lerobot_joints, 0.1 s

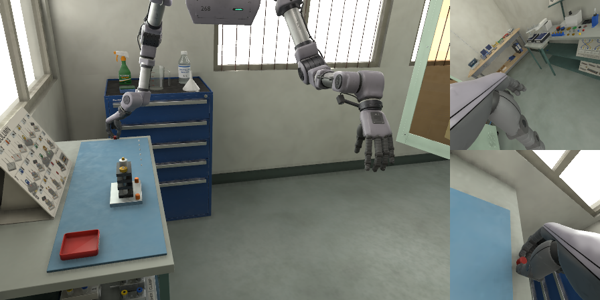R joints -51 19 61 -39 -33 156, -134 -529 19, -1 0 -100, -27 -96 0, 13, tips 15 32 125, 22 60 126, 5 59 126, -11 40 66, -27 38 60. L joints 21 21 78 22 -63 -5, 592 425 269, 0 0 -100, -100 0 0, 96, tips 15 12 123, 26 -105 124, 5 -106 125, -16 -106 122, -40 -102 103. Torso joints 777. Base. Camera 1528 0 703, -91 2 -41, 0 100 3
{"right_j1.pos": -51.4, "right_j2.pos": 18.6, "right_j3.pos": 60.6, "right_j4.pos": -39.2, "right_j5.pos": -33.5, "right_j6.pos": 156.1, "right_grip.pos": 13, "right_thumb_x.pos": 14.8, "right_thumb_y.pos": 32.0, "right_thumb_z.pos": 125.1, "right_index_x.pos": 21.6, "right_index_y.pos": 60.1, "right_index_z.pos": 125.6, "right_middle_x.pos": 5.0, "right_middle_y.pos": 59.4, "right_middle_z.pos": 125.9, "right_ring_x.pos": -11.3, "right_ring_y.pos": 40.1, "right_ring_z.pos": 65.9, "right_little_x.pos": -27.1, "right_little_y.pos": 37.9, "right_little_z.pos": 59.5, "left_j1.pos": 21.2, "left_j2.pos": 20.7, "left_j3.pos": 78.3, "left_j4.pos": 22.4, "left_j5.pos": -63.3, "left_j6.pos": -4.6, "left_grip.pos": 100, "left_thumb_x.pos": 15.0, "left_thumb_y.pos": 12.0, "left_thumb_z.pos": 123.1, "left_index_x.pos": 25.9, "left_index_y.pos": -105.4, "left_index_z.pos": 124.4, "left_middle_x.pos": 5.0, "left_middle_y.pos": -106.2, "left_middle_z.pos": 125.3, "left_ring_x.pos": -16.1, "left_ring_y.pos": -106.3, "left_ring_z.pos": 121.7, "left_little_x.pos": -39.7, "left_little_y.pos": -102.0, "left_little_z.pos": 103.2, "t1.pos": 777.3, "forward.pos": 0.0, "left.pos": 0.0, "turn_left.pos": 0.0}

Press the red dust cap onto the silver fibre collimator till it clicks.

{"right_j1.pos": -51.3, "right_j2.pos": 18.6, "right_j3.pos": 60.6, "right_j4.pos": -39.3, "right_j5.pos": -33.4, "right_j6.pos": 156.2, "right_grip.pos": 0, "right_thumb_x.pos": 16.8, "right_thumb_y.pos": 52.0, "right_thumb_z.pos": 118.1, "right_index_x.pos": 21.6, "right_index_y.pos": 54.1, "right_index_z.pos": 122.6, "right_middle_x.pos": 5.0, "right_middle_y.pos": 52.3, "right_middle_z.pos": 121.9, "right_ring_x.pos": -11.3, "right_ring_y.pos": 40.0, "right_ring_z.pos": 62.9, "right_little_x.pos": -27.1, "right_little_y.pos": 38.0, "right_little_z.pos": 56.5, "left_j1.pos": 21.2, "left_j2.pos": 20.7, "left_j3.pos": 78.3, "left_j4.pos": 22.4, "left_j5.pos": -63.3, "left_j6.pos": -4.6, "left_grip.pos": 100, "left_thumb_x.pos": 15.0, "left_thumb_y.pos": 11.9, "left_thumb_z.pos": 123.1, "left_index_x.pos": 25.9, "left_index_y.pos": -105.4, "left_index_z.pos": 124.4, "left_middle_x.pos": 5.0, "left_middle_y.pos": -106.2, "left_middle_z.pos": 125.3, "left_ring_x.pos": -16.1, "left_ring_y.pos": -106.3, "left_ring_z.pos": 121.7, "left_little_x.pos": -39.7, "left_little_y.pos": -102.0, "left_little_z.pos": 103.2, "t1.pos": 777.3, "forward.pos": 0.2, "left.pos": 0.0, "turn_left.pos": 0.0}
